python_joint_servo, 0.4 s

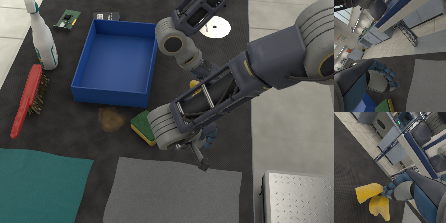R joints 11 59 25 83 -15 79 -162, 652 -100 109, 1 0 -100, -100 0 -1, 0, tips 12 33 105, 17 42 105, 4 42 105, -11 38 102. L joints 8 48 0 91 27 71 -150, 656 129 152, 0 0 -100, 59 81 0, 12, tips 13 -27 105, 18 -52 105, 4 -52 105, -11 -52 102. Torso joints 666. Camera 698 624 953, 5 -59 -80, -99 -11 1
right.servo_j([0.184, 1.029, 0.435, 1.449, -0.267, 1.377, -2.822])
right.gripper.move(0.000)
right.move_thumb(0.012, 0.033, 0.105)
right.move_index(0.017, 0.042, 0.105)
right.move_middle(0.004, 0.042, 0.105)
right.move_ring(-0.011, 0.038, 0.102)
left.servo_j([0.137, 0.843, 0.002, 1.581, 0.473, 1.235, -2.613])
left.gripper.move(0.012)
left.move_thumb(0.013, -0.027, 0.105)
left.move_index(0.018, -0.052, 0.105)
left.move_middle(0.004, -0.052, 0.105)
left.move_ring(-0.011, -0.052, 0.102)
torso.move(0.666)

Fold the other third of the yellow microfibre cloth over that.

right.servo_j([0.155, 1.119, 0.426, 1.274, -0.279, 1.458, -2.843])
right.move_thumb(0.015, 0.051, 0.098)
right.move_index(0.016, 0.033, 0.102)
right.move_middle(0.004, 0.038, 0.103)
right.move_ring(-0.011, 0.039, 0.102)
left.move_ring(-0.010, -0.052, 0.102)
